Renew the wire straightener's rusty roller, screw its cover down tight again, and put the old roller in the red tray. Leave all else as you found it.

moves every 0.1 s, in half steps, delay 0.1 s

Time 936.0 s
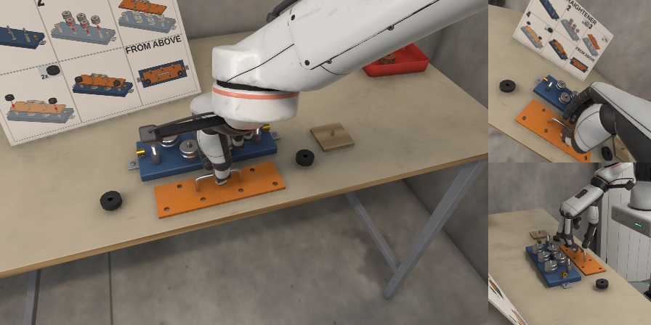C546 R486613355500600500470500596016t522548675i533586677m509586676r486557592l470556583e567484279

R504506499m500503501
R502504500
R502502500
hold
hold
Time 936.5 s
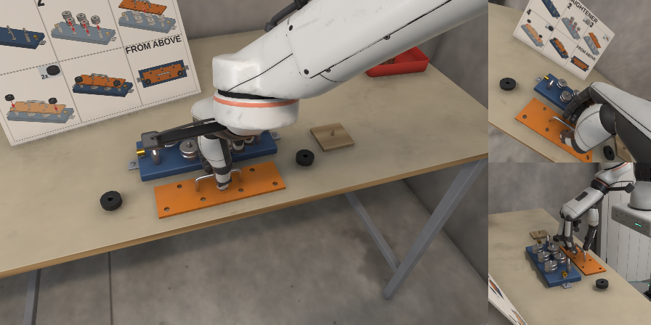C546 R487615355500600500470500596024t521544677i534589678m509589678r486557594l470556584e566485280

Rt500503500i500498500m500498500
Rt500505500i500496500m500495500
Rt500505500i500495500
Rt500505500i500495500m500495500
Rt500504500i500495500m500495500
Rt500504500i500495500m500495500
Rt500504500i500495500m500495500
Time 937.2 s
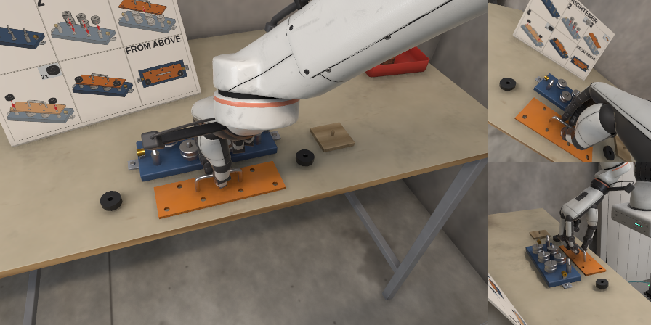C546 R487615355500600500470500596010t521551677i534582678m509582678r486557594l470556584e566484280

Rt500499500i500495500m500495500
Rt500499500i500495500m500495500
Rt501507498i499497499m500498499
Rt502518495i498493497m500494496r500500497l500500497
Rt503528489i497488494m499489493r500500496l501501496
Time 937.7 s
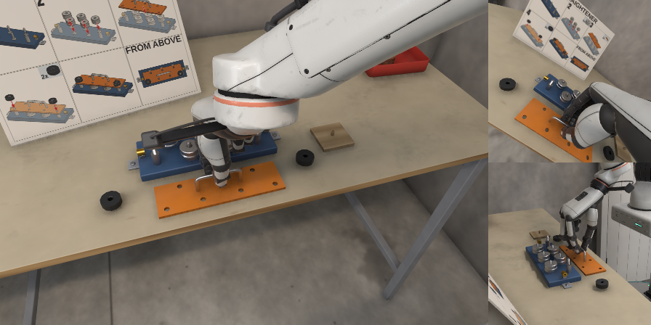C546 R487615355500600500470500596004t521552677i534577679m509577679r486557594l470556584e566485280

Rt503529488i497486494m499487493r500500496
Rt503529489m499487493r500500496l501501496
Rt503528489r500500496
Rr500501496l501501497
Rr500501496l500501497
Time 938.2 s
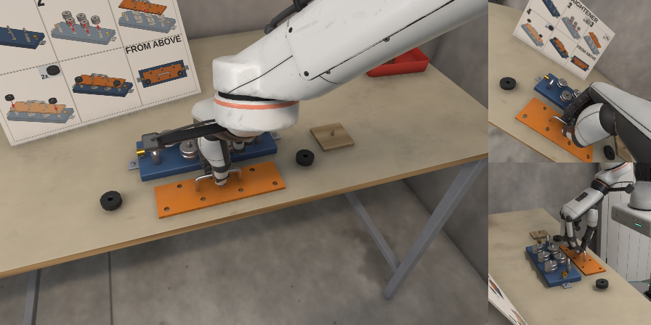C546 R487616355500600500470500596000t522555676i534576678m510576677r486557587l470557578e566485280

hold
Rr499501496l500501497
hold
Rr499501497l500501497
hold
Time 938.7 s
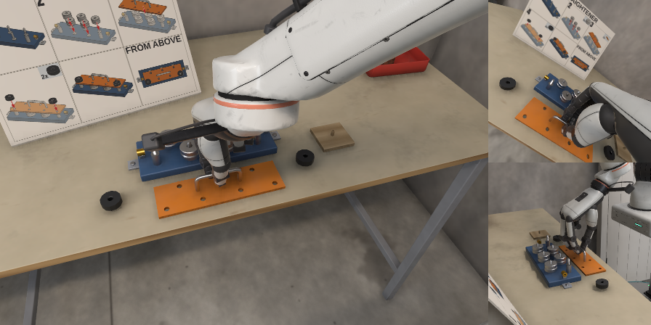C546 R487616355500600500470500596000t522555676i534576678m510577677r486558582l470559574e566485280

R502492500r500502498
hold
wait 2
R504488499
R504482501
R502478501
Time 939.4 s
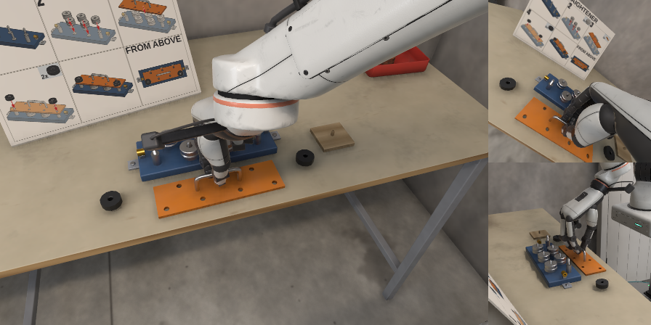C546 R487615355500600500470500595000t522555676i534576678m510577677r486560580l469559572e566484280

R502478500
R501470498
R502464500
R502458500
R502458500
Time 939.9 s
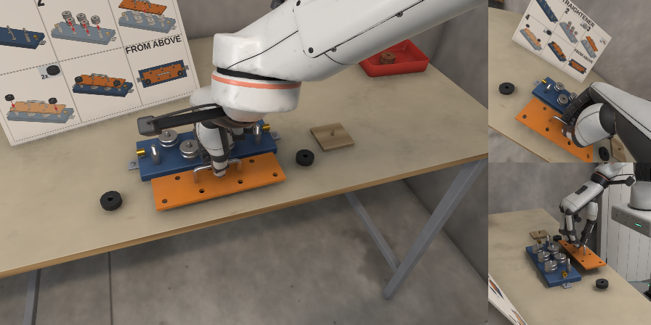C546 R487609355500600501470499596000t522555676i534576678m510577677r486560580l469559572e569483278

R502452500
R502448501
R501448510
R497456519
R491468531
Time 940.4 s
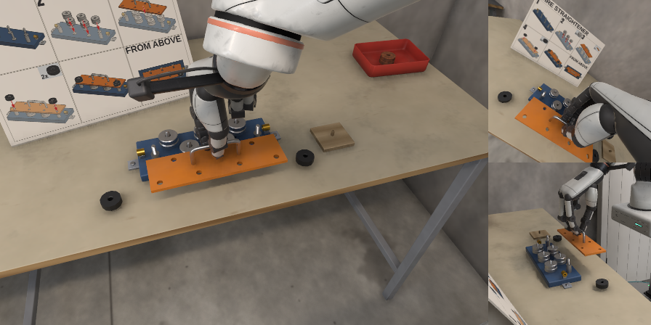C546 R486598356500600501470499595000t522555676i534576678m510577677r486560580l469559572e574482275

R489478538
R488486542
R489490544
R489492544
R488492542
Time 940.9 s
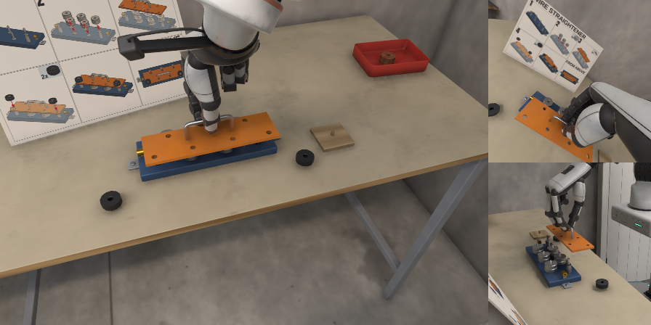C546 R483594366500600500470500596000t522555676i534576678m510577677r486560580l469559572e570483279

R488492540
R491492535
R495494530
R498494523
R498498515
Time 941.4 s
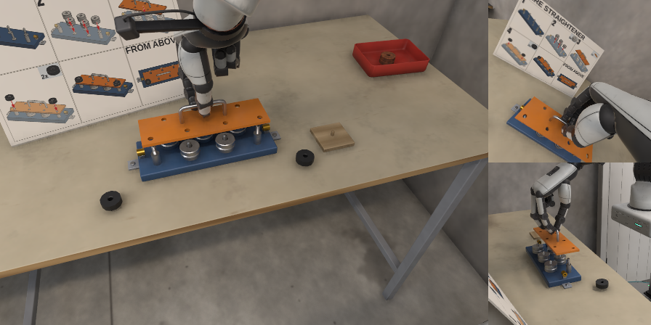C546 R480594377500600500470500595000t522555676i534576678m510577677r486560580l469559572e565486286

R498502509
R501504504
R502502500
R503500497
hold
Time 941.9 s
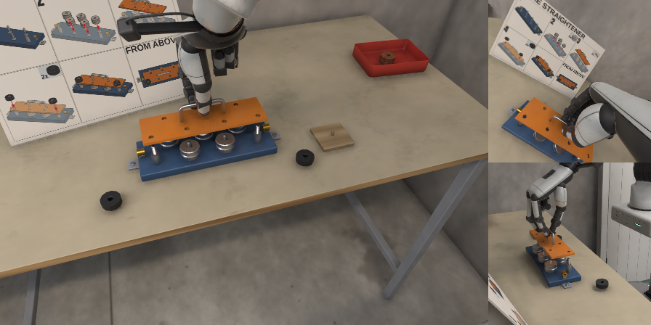C546 R479596380500600500470500596000t522555676i534576678m510577677r486560580l469559572e563487288

hold
hold
hold
hold
R504496499
hold
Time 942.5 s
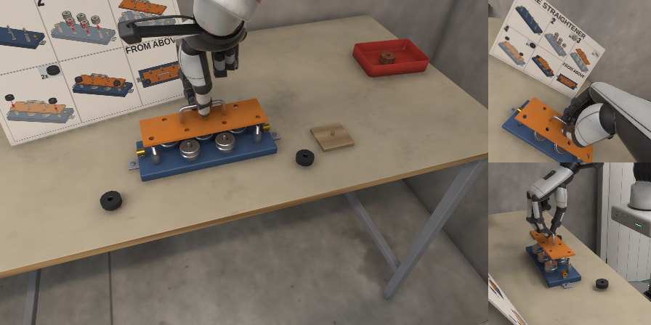C546 R479597380500600500470500595000t522555676i534576678m510577677r486560580l469559572e563487287

hold
R501492498
hold
hold
R502496500498502500500
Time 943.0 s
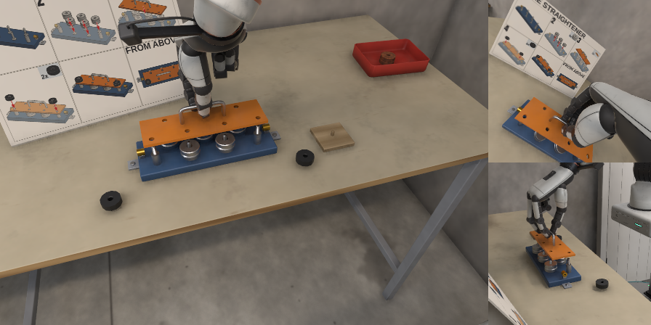C546 R479597380500600500470500596000t522555676i534576678m510577677r486560580l469559572e563487288

R502500500
R502502500
R502500500500500498500
R502498500
R500498500498502500500
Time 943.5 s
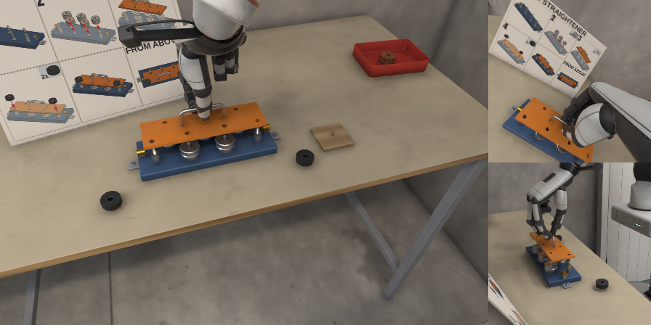C546 R479599380501600499471501596000t522555676i534576678m510577677r486560580l469559572e562488288

hold
hold
R503494497
hold
hold
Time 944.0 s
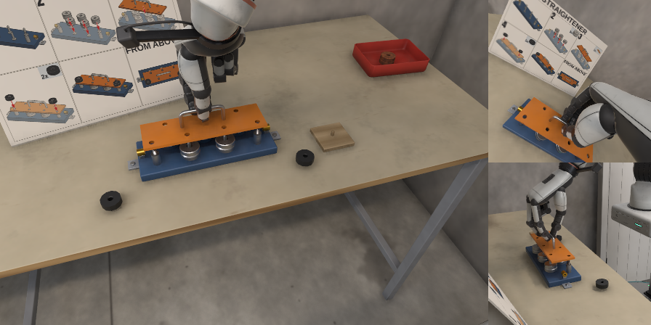C546 R479599380500600498472502596000t522555676i534576678m510577677r486560580l469559572e562488289

hold
R502494500t502528489i497488495m498487494r500501499
R504496499
R504498499
R504498499
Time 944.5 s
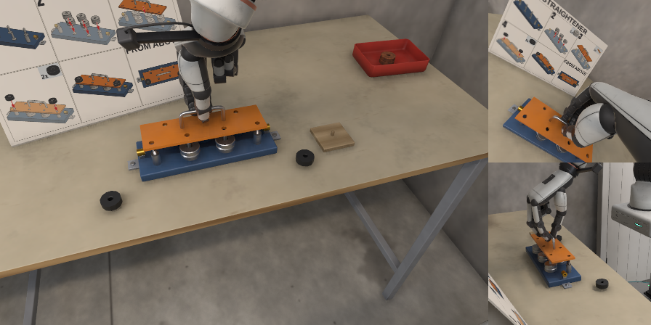C546 R479600380500600498472502596000t521556676i535576678m509577678r486561579l469559572e562488289

R502498500
R502498500
hold
R503498497
R503498497
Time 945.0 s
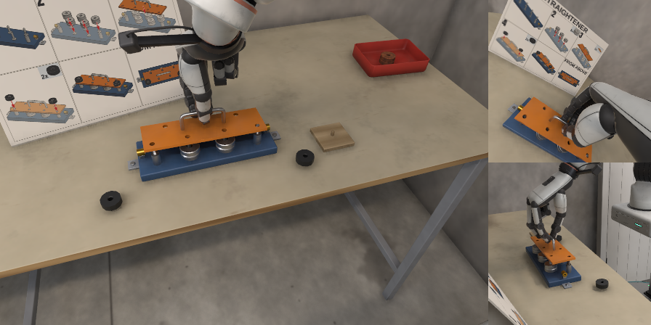C546 R479601380500600498472502596000t521556676i535576678m509577678r486561579l469559572e561488289

R501500498
R502498500
R502498500
R502498500
R502500500
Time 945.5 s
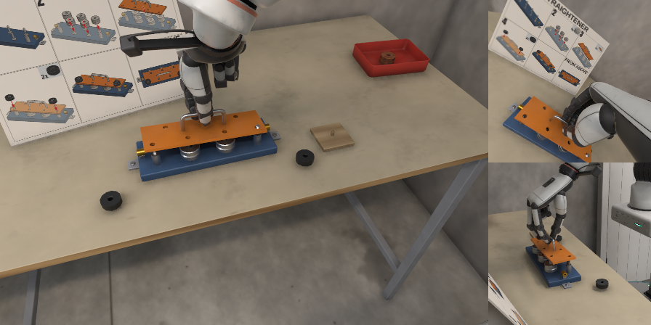C546 R479602380500600498472502596000t520557676i534576677m509577678r486561579l469559572e561489290

hold
R504496499i496487495m499488494
R504496499
hold
R502496500
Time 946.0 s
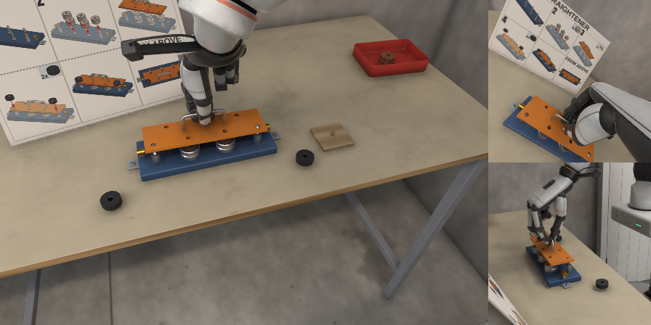C546 R479603380500600498472502596000t520561675i534575677m508574677r486561579l469559572e560489290

R502498500
R504500499
R504498499
R504498499
R502498500
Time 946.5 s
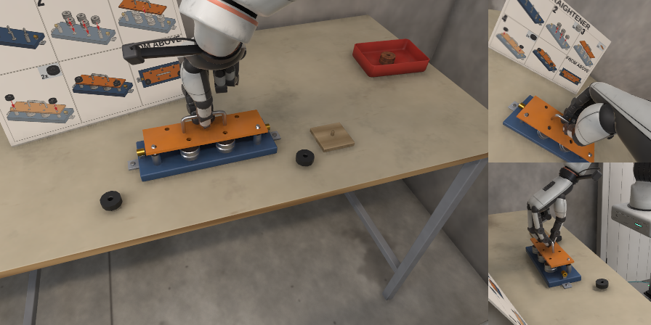C546 R479605380500600498472502596000t521561675i534575677m508574677r486561579l469559572e560489290

R502500500
R504500499
R504500499i497487495m499489494
hold
hold
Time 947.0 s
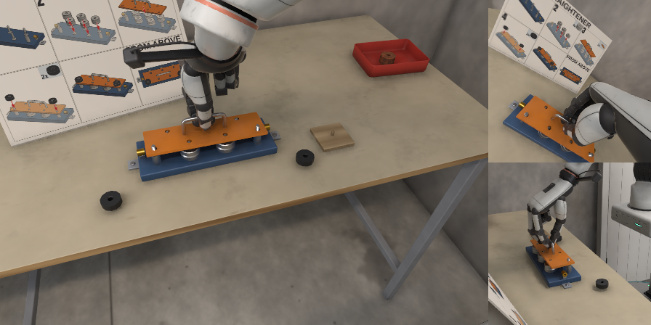C546 R479606380500600498472502596000t521561675i533575677m508573677r486561579l469559572e560490291

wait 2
R502496500
hold
R504502499t503517493i498490496m500491495
Rt501506498i499497499m500497499
Rt500499500i500501500m500501500
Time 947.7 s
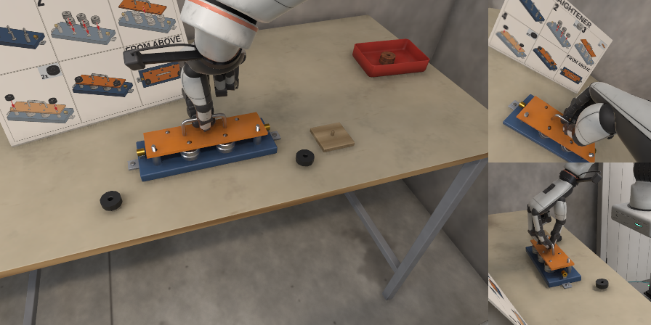C546 R479607380500600498472502596000t521561675i534574677m508573677r486561579l469559572e559490291

Ri500502500m500502500
Rt499498500i500502500m500503500
Rt499498500i500502500m500503500
Rt500494500i500506500m500508500r500499502l500499502
Rt500486501i500512501m500513501
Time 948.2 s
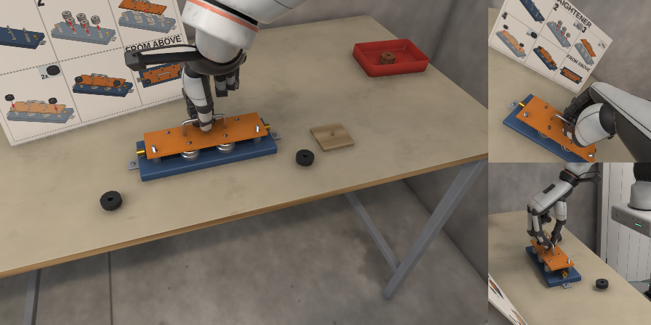C546 R479607380500600498472502596000t520557675i534577678m508576677r486561579l469559572e559490291

Rt501486501i500512500m501512501r500499507l500499506
Ri500508500m501508501r500499505l502496506
Rr500498509l501498508
Rl501499506
Rt500499501r500499506
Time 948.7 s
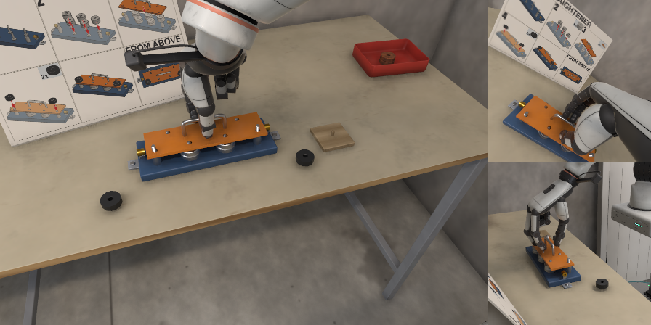C546 R479607380500600498472502596027t521543676i534590678m509591678r486558587l470555580e559490291

Rl500500502
hold
hold
R501488498
R503476497
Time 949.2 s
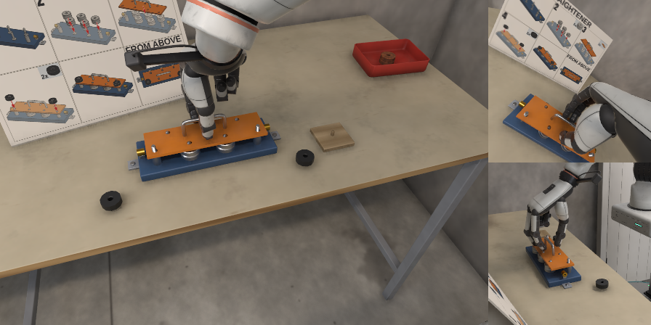C546 R479607380501600498472502596028t521542677i534591678m509591678r486557593l469555584e559490291

R503466497
R501462498t500498500i500503501m500503500
R499454496t500492500i500508501m500508500r500500501
R494450491t500489500i500511500m500511500
R475460475t500492500
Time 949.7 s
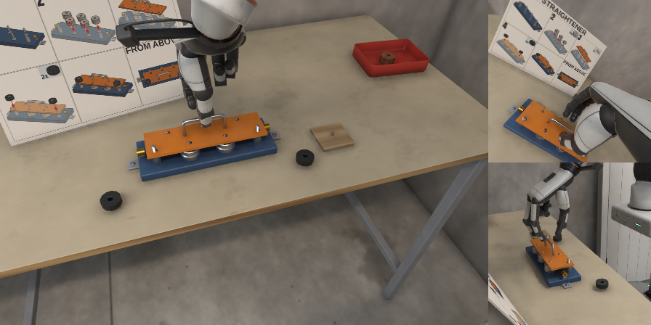C546 R479597379500600498472502596038t521537677i534596679m509596678r486557594l469555584e562488288

R456476458502500500500
R445494448
R443500447
R443502447
R445502448
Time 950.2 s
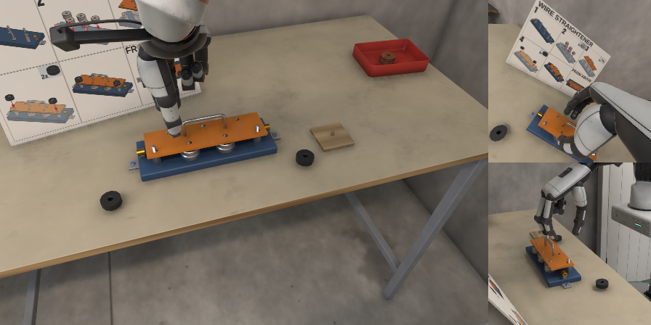C546 R465593367501600500472501596050t521531677i534602678m509602678r486557594l469555584e559488285

R445506446
R445506446500500502500
R445504446
R445504448
R451516453
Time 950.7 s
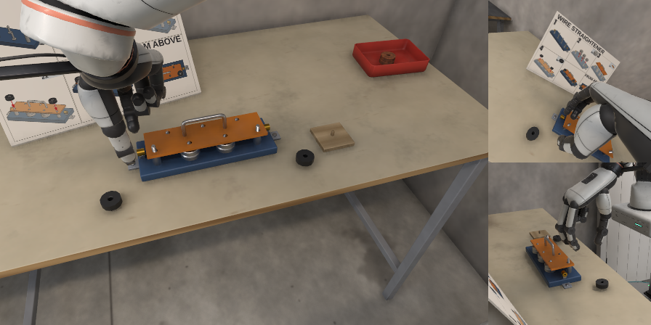C546 R449595353500600500473500596050t521531677i534602678m509602678r486557594l469555584e551491283

R459528461
R475538474
R488538485
R496532491
R497524495
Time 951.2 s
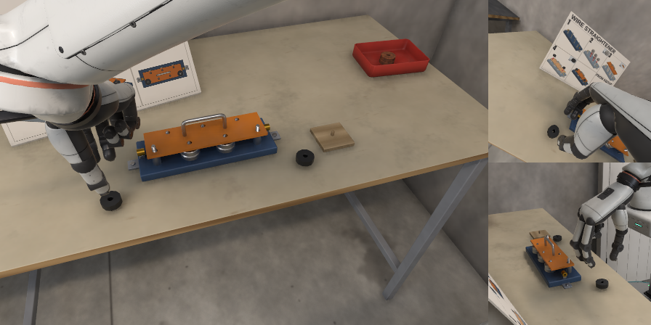C546 R441604346500600500472500596050t521531677i534602678m509602678r486557594l469555584e543495282

R499512496
hold
hold
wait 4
R502498501
hold
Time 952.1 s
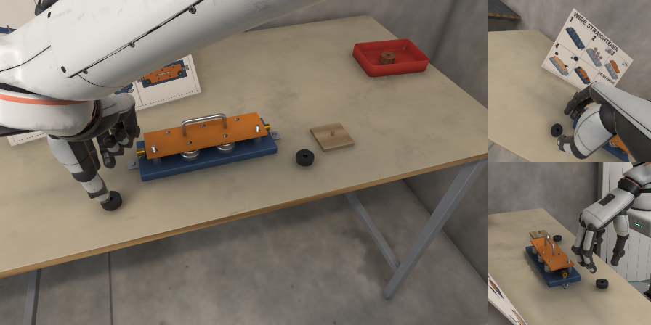C546 R440606345500600500472500596050t521531677i534602678m509602678r486557594l469555584e541496282

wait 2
Rt500498500i499502501m500499499
Rt500489502i497514503m499486492
Rt500473502i495525502m498465467
Rt501466500i491537498m499465447
Rt500466497i492531496m499479447
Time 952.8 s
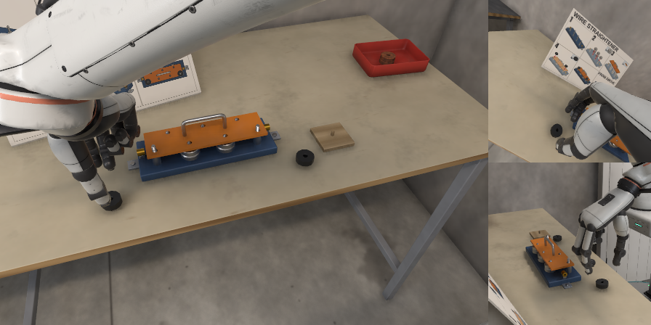C546 R440607345500600500472500596060t521519679i531617681m509584665r486557594l469555584e541496282

Rt501478496i495518496m500494466
Rt500490497i496506498m501497487
Ri498502499m501499492
hold
Rt500499500
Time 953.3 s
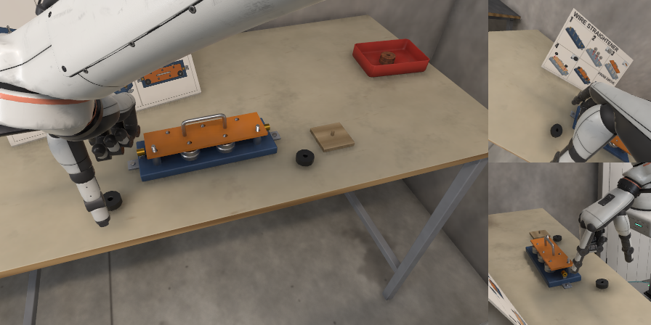C546 R440607345500600500472500596098t521485675i522648676m508561609r486557594l469555584e541496282

hold
hold
hold
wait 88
R502502500t500502501i500491502
R502508500t500508502i500485502
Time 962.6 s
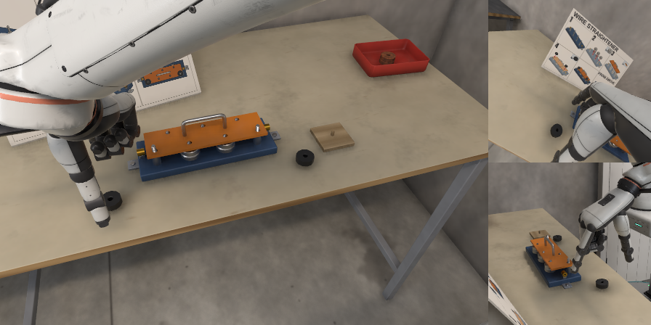C546 R440607345500600500472500596100t521484675i522648676m508562606r486557594l469555584e541496282

R502512500t500512501i500483501
R504512499t500513501i500487500
R504510499i499488500
R501510498i499487500
R500510498t500503498i500487500
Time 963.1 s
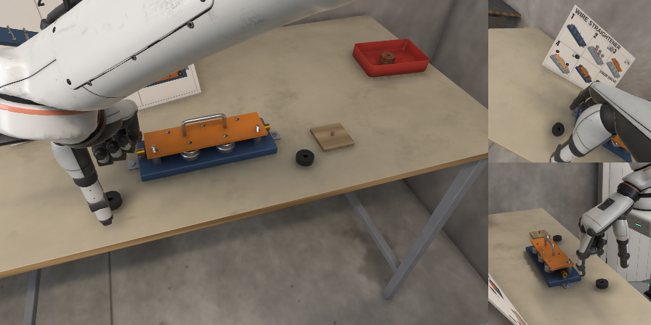C546 R440610345500600500472500596072t521500678i521626678m508562606r486557594l469555584e540497283

R502510500t500509499i500488500
R502510500t500511500i500488500
R502512500t500512500i500488500
R504512499t500512500i500495500
R504512499t500511500i500495500
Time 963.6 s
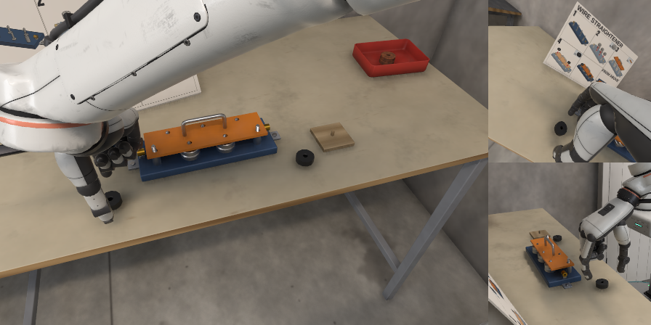C546 R440613345500600500472500596051t521511677i521606678m508562606r486557594l469555584e539499283

R502512500t500511500
R502512500t500511500i500496500
R501510498t500505500i500499500
R501510498t500502499i500494499m500500499r500500499
R502510500t500501500i500499500m500501500r499500500
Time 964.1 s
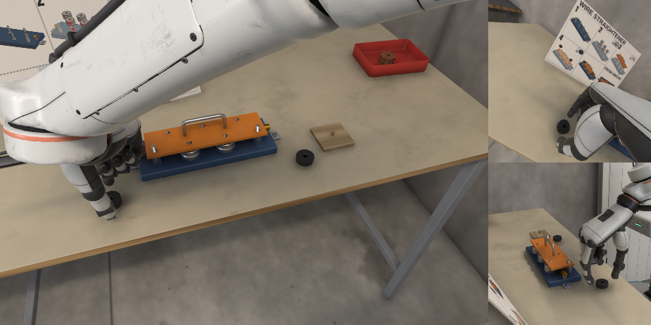C546 R440617345500600500472500596032t521528677i522601678m509561605r486557594l469555584e537500284

R502512500t500505500
R502510500500500502500m500500501
R502506500t500501500i500498500
Rt500504499i500494499m500500498r500500498l501500499
R502498500t500501500i499500500m500501500r501500500l501500500
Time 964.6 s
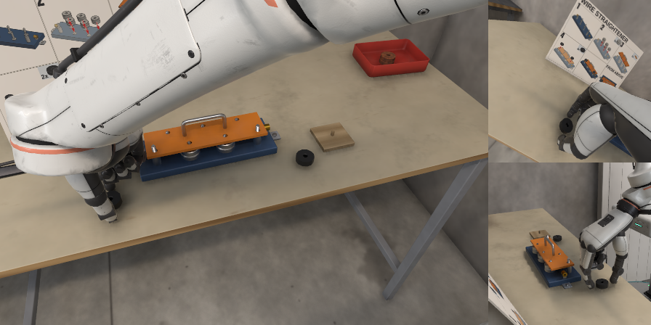C546 R440620345499600500472500596028t522532676i522600678m509562605r485557594l469556584e536501284

Rm500500501
Rr500500501l500500501
Rt500502500i500497500
Rt500507500i500491500
Rt500512500i501487500
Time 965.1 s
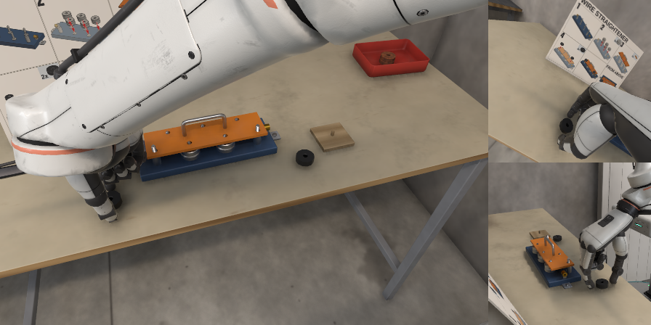C546 R440620345499600500472500596026t522533676i521600678m509561606r486557594l469555584e536501284

Rt500511500i501488500
Rt500499500i500498499
Rt500502499i500495498m500500498r500500499l501500499
Rt501507498i501491497m500499495r500500496l501501496
Rt501511497m500499495
